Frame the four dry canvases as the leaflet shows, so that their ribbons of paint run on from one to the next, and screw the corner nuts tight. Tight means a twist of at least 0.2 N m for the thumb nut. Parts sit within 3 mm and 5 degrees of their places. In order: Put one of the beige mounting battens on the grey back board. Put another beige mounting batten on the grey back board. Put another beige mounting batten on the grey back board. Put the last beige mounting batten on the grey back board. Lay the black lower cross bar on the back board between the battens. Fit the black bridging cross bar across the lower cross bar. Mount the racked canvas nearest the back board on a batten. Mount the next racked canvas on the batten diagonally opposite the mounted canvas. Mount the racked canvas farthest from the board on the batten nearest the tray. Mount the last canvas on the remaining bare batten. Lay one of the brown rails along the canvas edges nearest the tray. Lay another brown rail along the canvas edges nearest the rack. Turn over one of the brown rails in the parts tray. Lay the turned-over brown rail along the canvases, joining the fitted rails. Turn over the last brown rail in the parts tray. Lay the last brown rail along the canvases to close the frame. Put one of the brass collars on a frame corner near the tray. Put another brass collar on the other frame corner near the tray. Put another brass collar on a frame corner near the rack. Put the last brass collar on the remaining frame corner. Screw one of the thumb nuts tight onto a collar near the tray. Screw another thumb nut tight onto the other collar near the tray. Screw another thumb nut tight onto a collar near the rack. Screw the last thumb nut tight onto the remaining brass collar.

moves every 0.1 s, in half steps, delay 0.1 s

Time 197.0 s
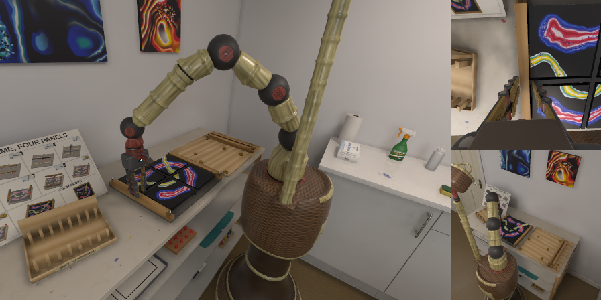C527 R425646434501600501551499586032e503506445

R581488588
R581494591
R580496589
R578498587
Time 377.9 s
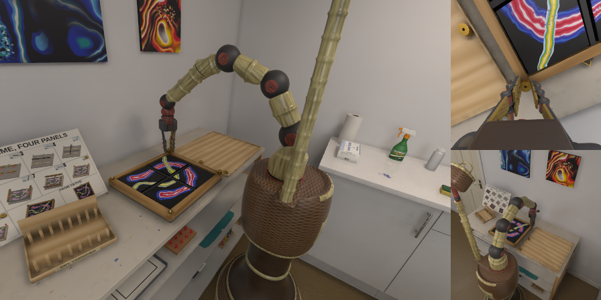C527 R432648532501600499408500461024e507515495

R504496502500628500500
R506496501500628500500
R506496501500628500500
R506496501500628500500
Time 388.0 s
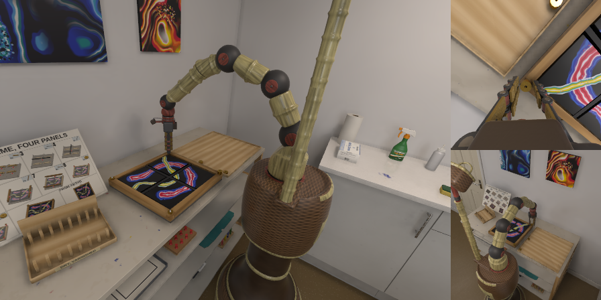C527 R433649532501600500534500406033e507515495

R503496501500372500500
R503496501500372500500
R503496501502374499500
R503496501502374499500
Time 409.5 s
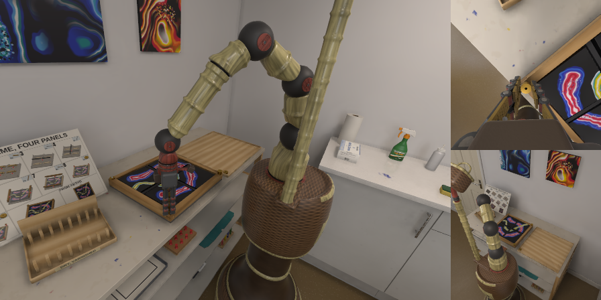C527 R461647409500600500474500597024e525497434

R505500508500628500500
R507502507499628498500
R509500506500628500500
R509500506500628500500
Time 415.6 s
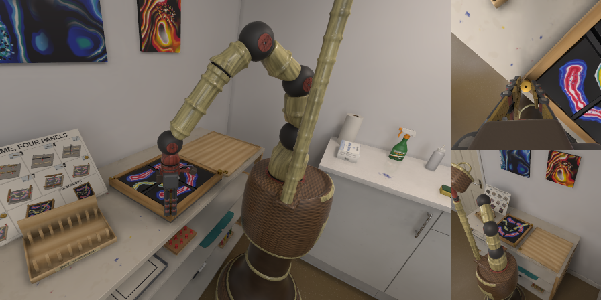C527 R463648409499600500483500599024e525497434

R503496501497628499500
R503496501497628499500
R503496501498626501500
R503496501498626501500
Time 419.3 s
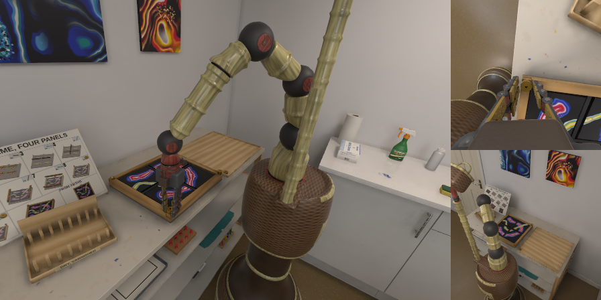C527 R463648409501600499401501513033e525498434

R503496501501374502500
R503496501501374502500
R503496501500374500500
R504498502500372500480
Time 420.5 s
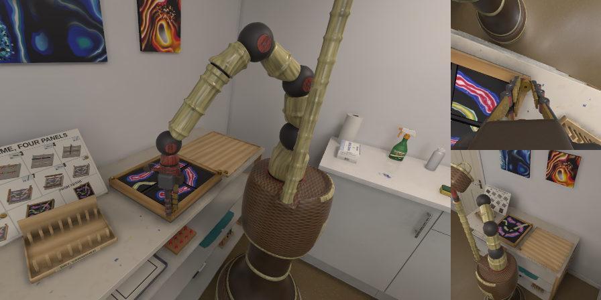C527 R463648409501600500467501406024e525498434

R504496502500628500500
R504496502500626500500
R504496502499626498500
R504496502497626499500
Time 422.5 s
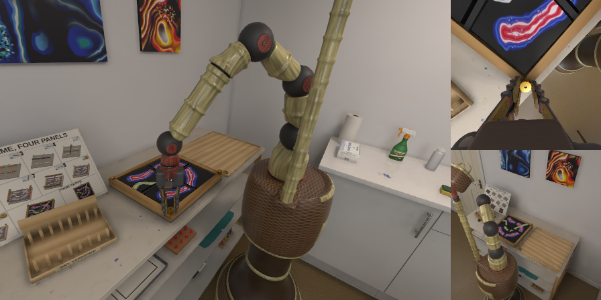C527 R463649409500600501600500498024e525498434

R503496501498626501509
R503496501498620501500
R503496501498580501500
hold
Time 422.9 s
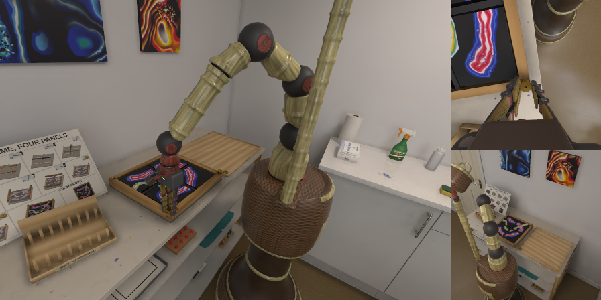C527 R463649409501600501572500431024e525498434

hold
R503496501
hold
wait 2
R503496501500452500500
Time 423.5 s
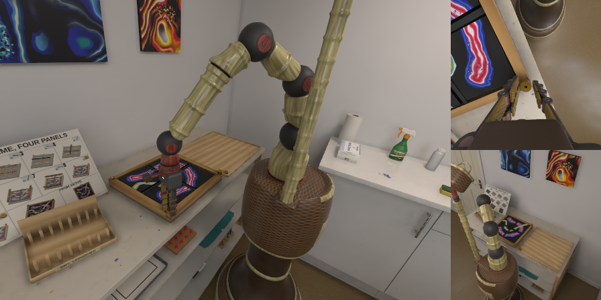C527 R463648409500600500561500421033e525498434

R503496501501404502500
R503496501501376502500
R503496501501374502500
R503496501502372499500
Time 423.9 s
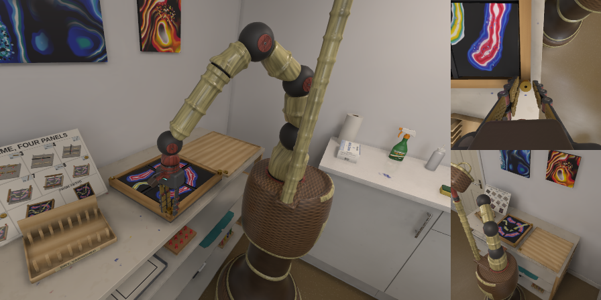C527 R463648409500600501596500473033e526498434

R501496502502372499500
R501498502500374500500
R503498501500374500500
R503496501501374502500
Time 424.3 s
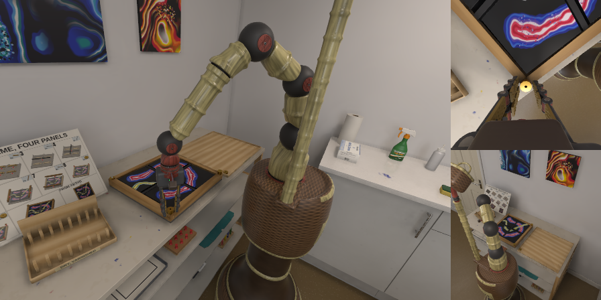C527 R463648409500600500588500547033e525498434

R503496501501372502500
R503496501500372500500
R504496502500374500500
R503496501500374500500
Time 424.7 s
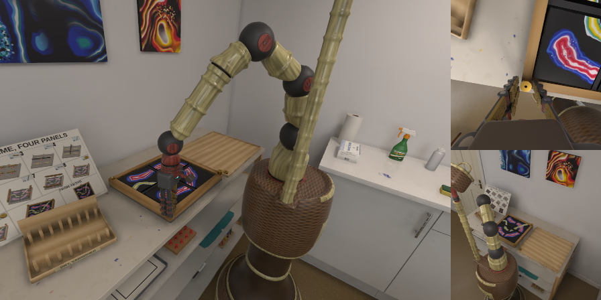C527 R463648409500600500509500600033e525498434

R503496501501374502500
R503496501501372502500
R503496501501374502500
R503498501500374500500
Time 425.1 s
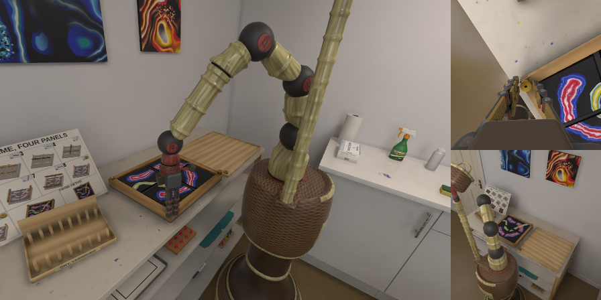C527 R463648409500600499438500578033e526498434

R503498501500374500500
R503496501501372502500
R503496501501372502500
R503496501501374502500
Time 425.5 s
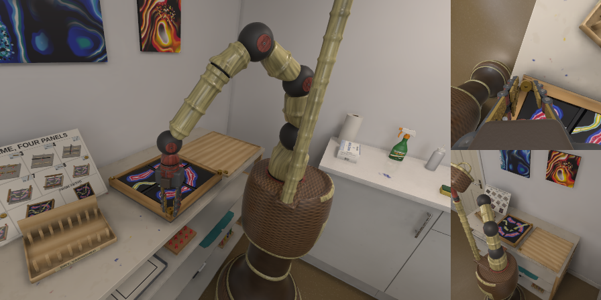C527 R463648409500600499400500491033e525498434

R503496501501374502500
R503496501501374502500
R503496501500372500480
R503498501502374499500
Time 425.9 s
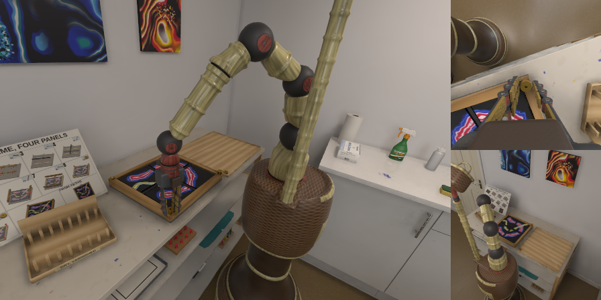C527 R463648409500600500434500425033e525498434

R503496501500382500500
R503496501501422502500
R503496501500474500500
R503498501500542500500
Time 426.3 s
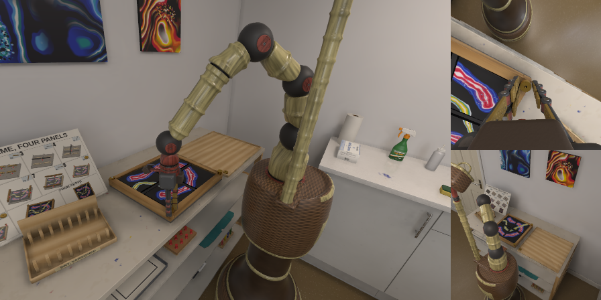C527 R463648409501600500504500400027e525498434

R503496501500594500500
R503496501498622501500
R503496501498628501500
R503496501500628500500
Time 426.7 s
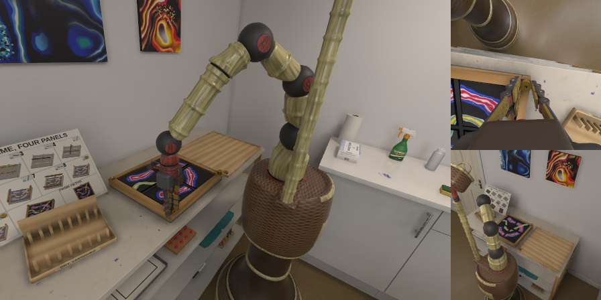C527 R463648409501600500456500410024e525498434

R503496501500628500500
R503496501498626501500
R504496502498626501500
R504496502498626501500
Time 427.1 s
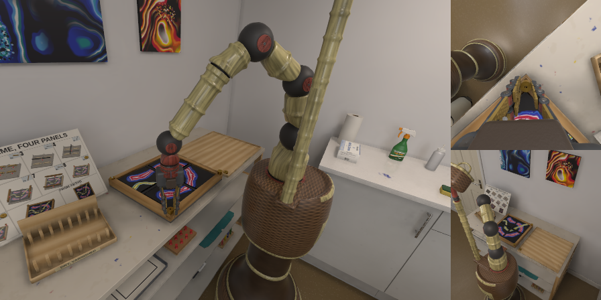C527 R463649409500600500403500477024e525498434

R504496502497628499500
R504496502497628499500
R504496502500628500500
R504496502499626498500
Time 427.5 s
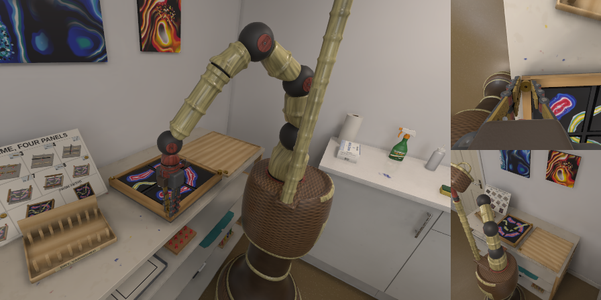C527 R463649409500600499420500560024e525498434

R504496502499626498500
R504496502497626499500
R504496502498628501500
R503496501498628501500
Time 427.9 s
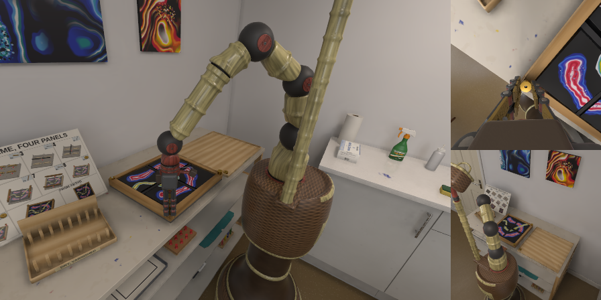C527 R463649409500600500495500600024e525498434

R503496501498628501500
R503496501498626501500
R503496501498626501500
R503496501498626501500
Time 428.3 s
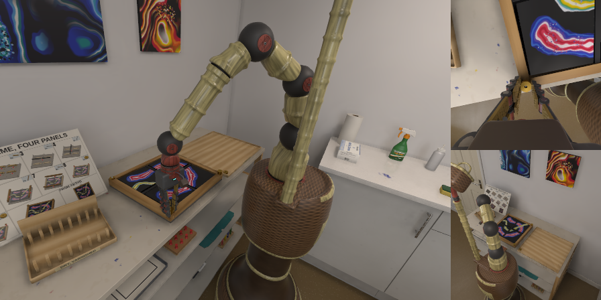C527 R463649409500600501580500560024e525498434

R503496501498628501500
R503496501498628501500
R503496501498628501514
R503496501498626501509
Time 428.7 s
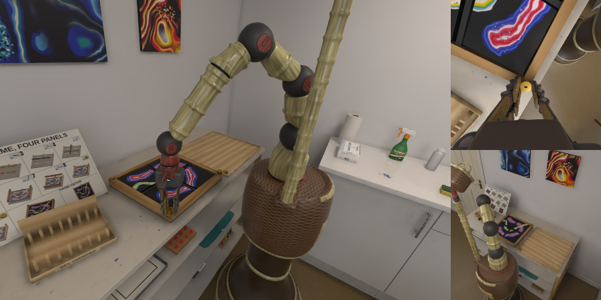C527 R463649409500600501597500476024e525498434

R503496501498618501500
R503496501498578501500
R503496501498534501500
hold
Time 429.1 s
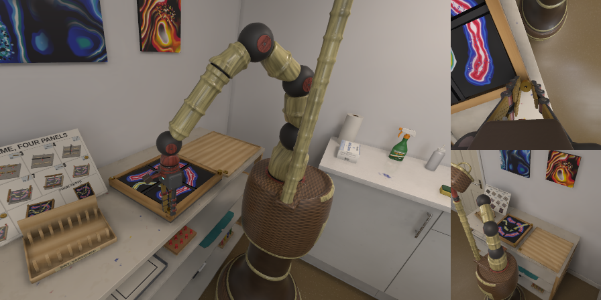C527 R463649409500600501561500421028e525498434

R503498501500500500500
hold
hold
hold
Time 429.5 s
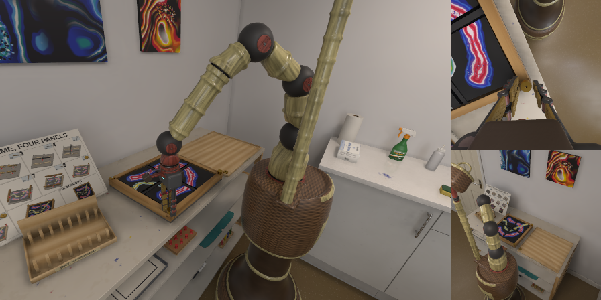C527 R463649409501600501561500420033e525498434

R503496501500452500500
R503496501501402502500
R503496501501374502500
R503496501500372500500
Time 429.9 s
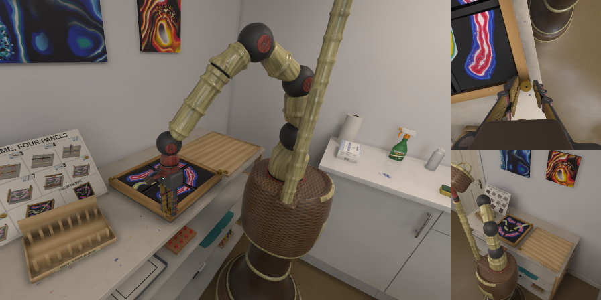C527 R463649409500600501588500452033e525498434

R503496501500374500500
R503496501500374500500
R504496502501372502500
R503496501501372502500
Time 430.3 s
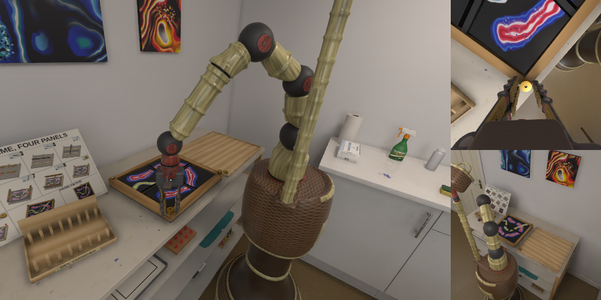C527 R463649409500600500593500537033e525498434

R503496501500374500500
R503496501500374500500
R501498502500374500500
R503498501501372502500
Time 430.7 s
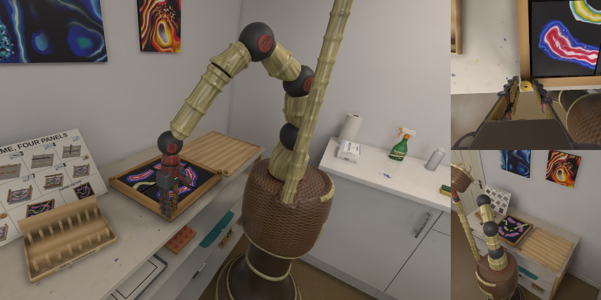C527 R463649409499600500531501595033e525498434

R503496501501372502500
R503496501501372502500
R504496502501374502500
R503496501503374501500
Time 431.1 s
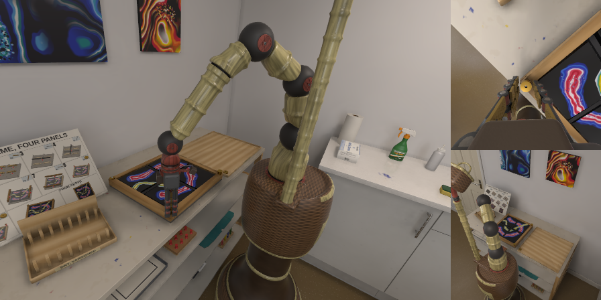C527 R463649409499600499447500584033e525498434

R503496501502372499500
R503496501500372500500
R503498501500374500500
R503496501501374502500
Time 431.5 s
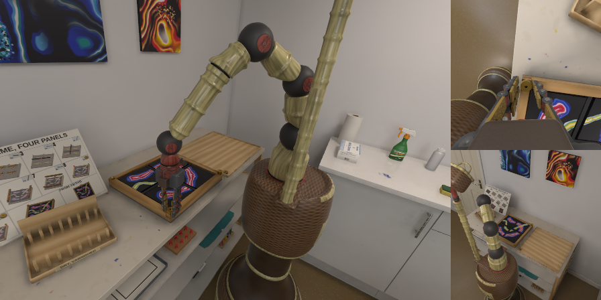C527 R463649409501600499401501513033e525498434

R503496501501372502500
R503496501500372500500
R503498501500374500500
R503496501500374500467
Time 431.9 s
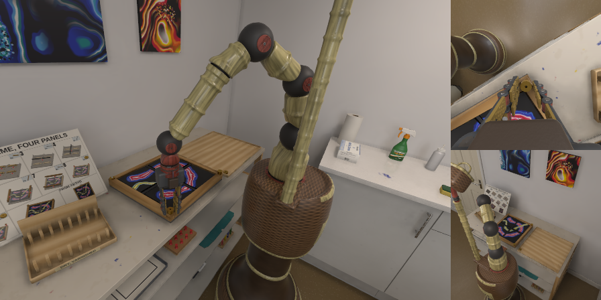C527 R463649409501600500420501440033e525498434

R503496501501372502500
R503496501501380502500
R503498501500422500500
R503496501500476500500
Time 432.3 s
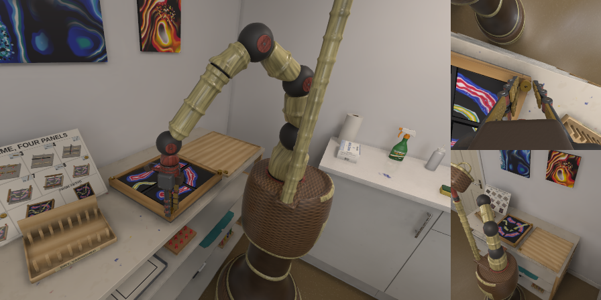C527 R463649409501600501493501400033e525498434

R503496501498542501500
R503496501498594501500
R506496501499622498500
R506496501499626498500
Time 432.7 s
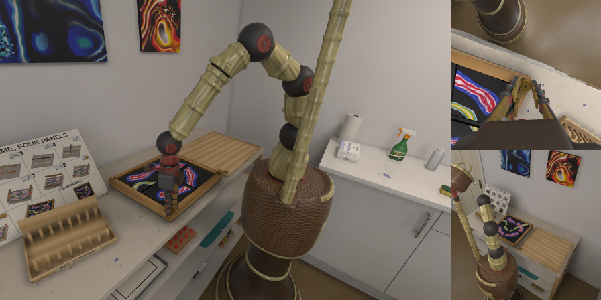C527 R463649409500600500477500403024e525498434

R506496501500626500500
R504496499500626500500
R504496499499628498500
R504496499497628499500
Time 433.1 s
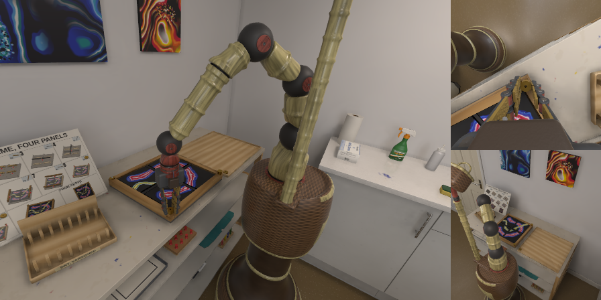C527 R463649409500600500406500465024e525498434

R504496499497626499500
R504496499498626501500
R503496501500626500500
R502496499497626499500
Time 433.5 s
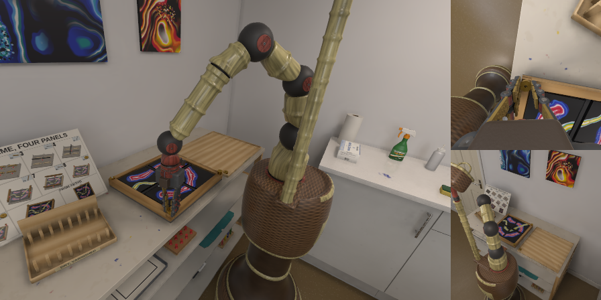C527 R463649410500600500413500549024e525498434

R502496499498626501500
R502496499498626501500
R502496499497626499500
R503496501497626499500
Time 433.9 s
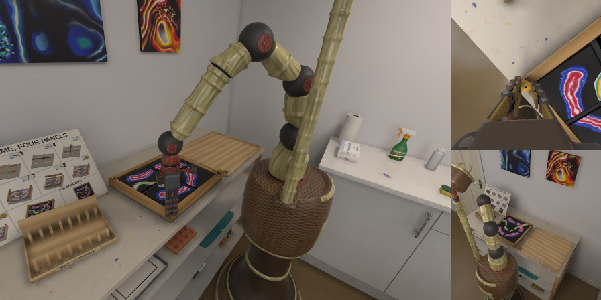C527 R463649409499600500481500598024e525498434

R503496501498628501500
R501496502498628501500
R501496502498628501500
R501496502498630501500
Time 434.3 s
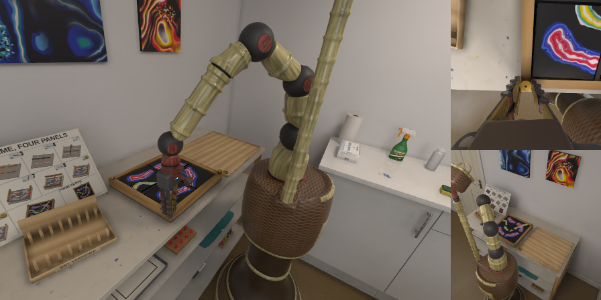C527 R463649409499600500554500584024e525498434

R499496503500632500500
R502496503499626498500
R503496501498602501500
R502496503498574501500
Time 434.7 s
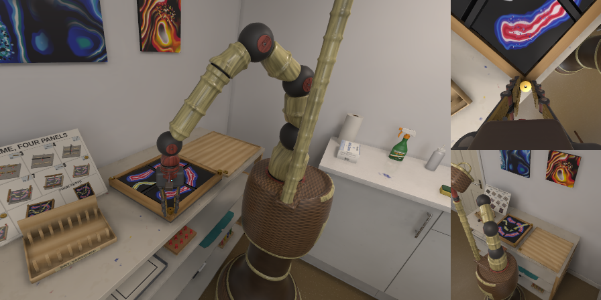C527 R463649409500600501599500513024e525498434

R503496505500542500500
hold
hold
Re487494492
